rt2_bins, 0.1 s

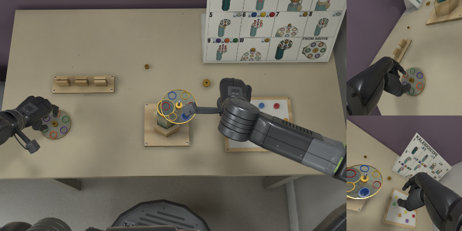R 481 -69 201, 0 -1 -100, 99 12 0, 16, tips 15 25 125, 15 68 126, 6 44 74, -10 40 66, -22 39 60. L 352 420 52, 0 1 -100, -94 33 0, 17, tips 15 -24 124, 15 -70 125, 7 -43 74, -10 -41 66, -22 -39 59. Base. Camera 139 -16 1091, 30 7 -95, 25 -97 1

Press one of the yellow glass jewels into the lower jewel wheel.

0 135 123 116 129 128 140 214 128 128 128 128 128 128 128 128 128 128 128 128 128 128 128 128 128 128 128 128 128 209 128 128 128 128 128 128 128 128 128 128 128 128 128 128 128 128 128 128
